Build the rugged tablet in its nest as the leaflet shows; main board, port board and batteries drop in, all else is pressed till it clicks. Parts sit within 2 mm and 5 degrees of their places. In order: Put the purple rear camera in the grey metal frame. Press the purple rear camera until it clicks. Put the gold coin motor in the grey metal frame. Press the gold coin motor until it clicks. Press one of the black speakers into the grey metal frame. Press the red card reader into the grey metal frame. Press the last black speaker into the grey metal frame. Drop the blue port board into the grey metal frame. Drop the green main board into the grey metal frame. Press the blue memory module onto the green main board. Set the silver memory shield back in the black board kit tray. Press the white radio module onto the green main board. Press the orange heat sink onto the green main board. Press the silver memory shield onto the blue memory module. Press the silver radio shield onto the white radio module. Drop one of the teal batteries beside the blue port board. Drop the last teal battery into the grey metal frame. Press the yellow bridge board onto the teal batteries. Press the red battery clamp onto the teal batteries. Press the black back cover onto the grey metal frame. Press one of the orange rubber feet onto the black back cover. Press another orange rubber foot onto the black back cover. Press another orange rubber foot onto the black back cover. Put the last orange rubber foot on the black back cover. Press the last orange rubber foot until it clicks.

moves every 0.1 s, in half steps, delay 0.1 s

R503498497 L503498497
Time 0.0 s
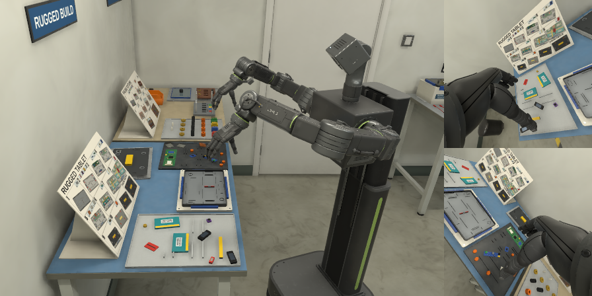C527 R509644639500600500406500467080t513490603i518589604m503589605r489590602l476588586e582632693 L505643522500600500594500533081t513510603i518411604m503410605r489410602l476412586e580604474

Lm500501500
Li498500500m500516499r500509501l500502501
Li497500500m500537488r500536496l502520506
R503498500 Li496500500m501548468r502554473l505545497
L503500500i497500500m502537463r502546457l506552474
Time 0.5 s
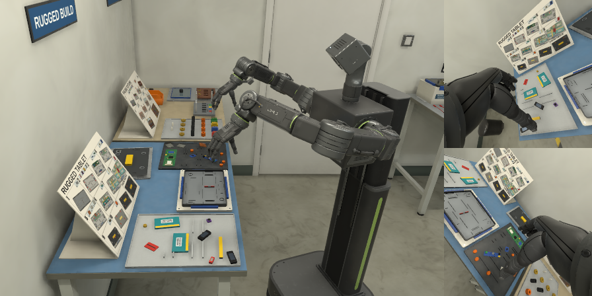C527 R509644639500600500406500467080t513490603i518589604m503589605r489590602l476588586e582631693 L505643521500600500594500533069t513510603i515411604m504446594r489444598l478432591e580604474

Li498500500m502517472r502522461l504535460
Lr501504479
Lm500502494l500501486
Lm500501496r500500498l501500498
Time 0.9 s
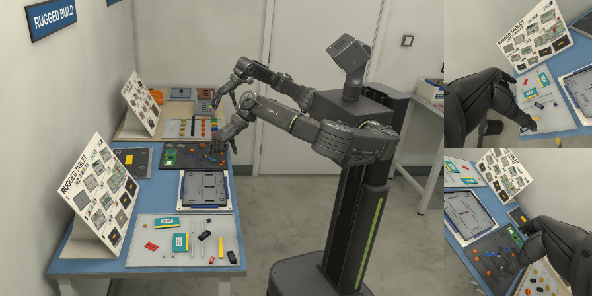C527 R509644639500600500406500467080t513490603i518589604m503589605r489590602l476588586e582632693 L505643522500600500594500533061t513511603i513411604m505463566r492467559l482468552e580604474

Lr500500497l500500498 B504499496
Lr500499497 B513496487
Lr500500498 B525491475
Lr500500499 B536486463
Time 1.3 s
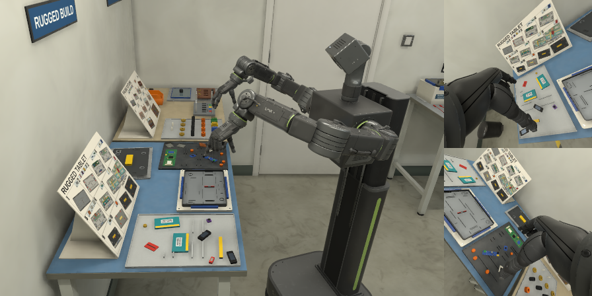C527 R508644643500600500405500470080t513490603i518589604m503589605r489590602l476588586e581631695 L499642526500600500595500530061t513511603i513411604m505464563r492466556l482468551e571604476

B545482454
B551480449
B553479447
B551480448
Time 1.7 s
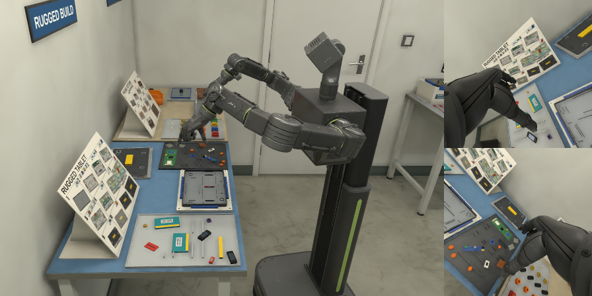C527 R495645662500600500401500483080t513490603i518589604m503589605r489590602l476588586e577631703 L470643547501600500599499516061t513511603i513411604m505464563r492466556l482468550e537604488

B546482453
B538485462
B527490473
B514495486
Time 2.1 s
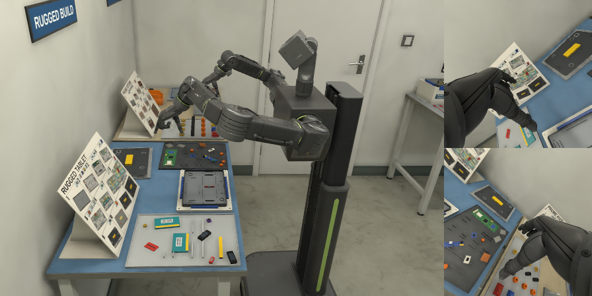C527 R489645679500600500400500495080t513490603i518589604m503589605r489590602l476588586e575632710 L451643568501600500600499505061t513511603i513411604m505464563r492466556l482468550e510604500

hold
hold
hold
hold
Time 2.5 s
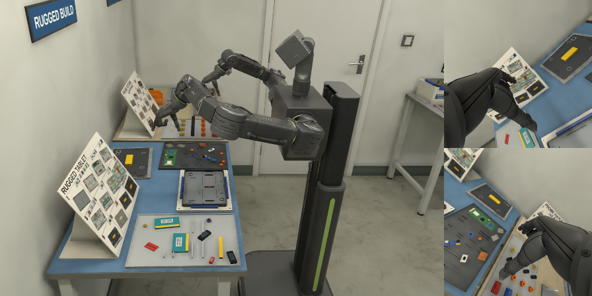C527 R490644679500600500400500495080t513490603i518589604m503589605r489590602l476588586e574632710 L451642568500600500600500505061t513511603i513411604m505464563r492466556l482468550e509604501

hold
hold
hold
hold
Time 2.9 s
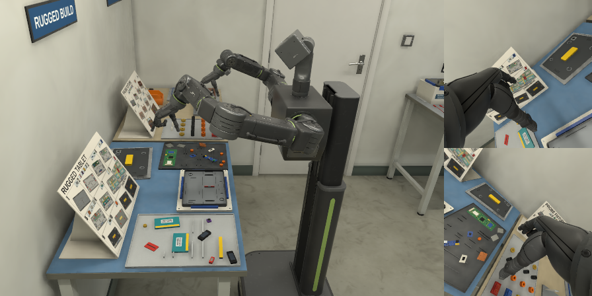C527 R489645679500600500400500495080t513490603i518589604m503589605r489590602l476588586e574632710 L450643569500600500600500505061t513511603i513411604m505464563r492466556l482468550e509604501

hold
hold
L506506492503504500500t500499500i500501500
L513516484503510500500t500494501i500506501e511500475
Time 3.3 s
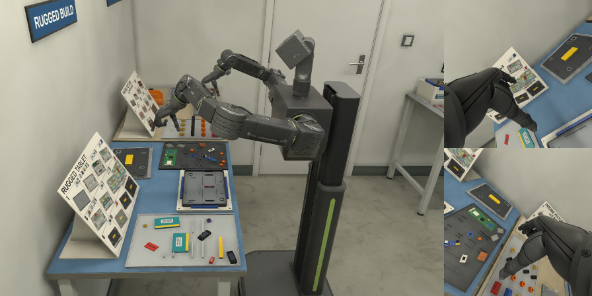C527 R489645679500600500400500495080t513490603i518589604m503589605r489590602l476588586e574632710 L451643568500600500600500504060t513510603i513411604m505464563r492466556l482468550e509604501

L522530471507518499500t500490499i500511497e518510450
L532546460510526499500t500488494i500514490e526528428
L543566445516538500500t500487488i500513487e538552402
L552582435519548497500t500489488i500510490
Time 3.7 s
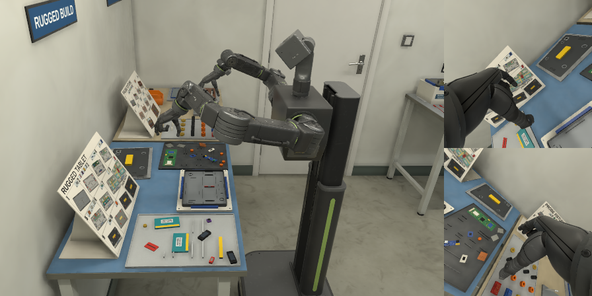C527 R489644679500600500400500495080t513490603i518589604m503589605r489590602l476588586e574632710 L454649564500600504600500492038t513496599i513428596m505464563r492466556l482468550e512608491

L557594425522554495500t500489491i500510495
L562598422523556493500t501489496i501510499
L564602420524558491500t501490499i501505500
L564602420524558491500t501496500i501505500
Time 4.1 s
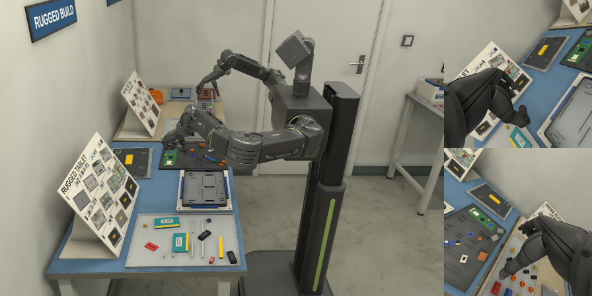C527 R489644679500600500400500495080t513490603i518589604m503589605r489590602l476588586e574632710 L463664553506599514593500464020t514484591i514439592m505464563r492466556l482468550e523620474

L564604420522558489500t500499500i500503500
L562604422521558488500
L560606423520558486500t500499500
L559604424518558485500t500500499i500502499
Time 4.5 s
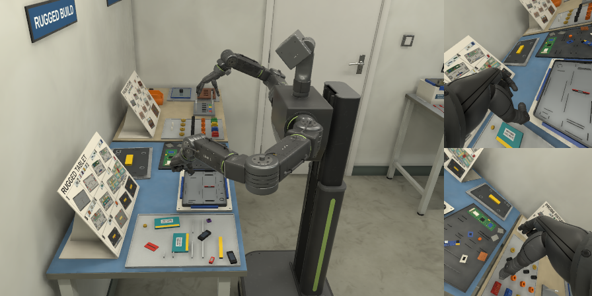C527 R489644679500600500400500495080t513490603i518589604m503589605r489590602l476588586e574632710 L473680542518596521578499437017t514482591i514442592m505464563r492466556l482468550e535630464

L557604425517558483500t500494498i501507497m500500498r500500498l501499498
L556600427516558484500t500499500i500501500m500500499r500500499l501500500e520548493
L553594432514554483500t501494499i501505499m500500498r500500499l500500499e507542502
L549586440511550485500t500500501i499496502m500500501r500500501l500500501
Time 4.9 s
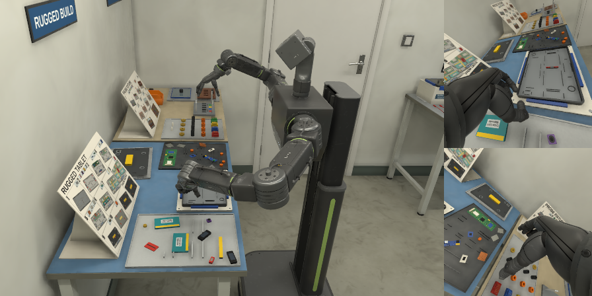C527 R489644679500600500400500495080t513490603i518589604m503589605r489590602l476588586e574632710 L482695530533592521556499417012t514479590i515445591m505464562r492466555l482467550e539638462

L541570452510540487500
L533554464505532490500i499496501
L523534475502520493500
L516520484502514496500
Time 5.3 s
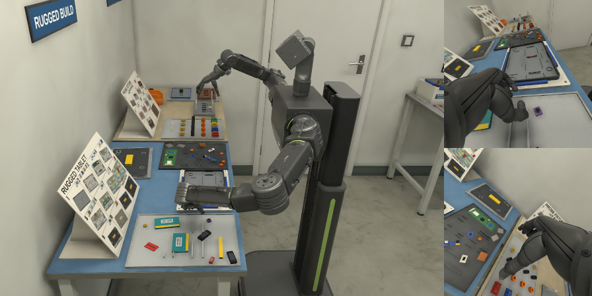C527 R489644679500600500400500495080t513490603i518589604m503589605r489590602l476588586e574632710 L488705524542589518539500408013t514479590i514442592m505464562r492466556l482467550e539643463

L509510489
hold
hold
L502500499
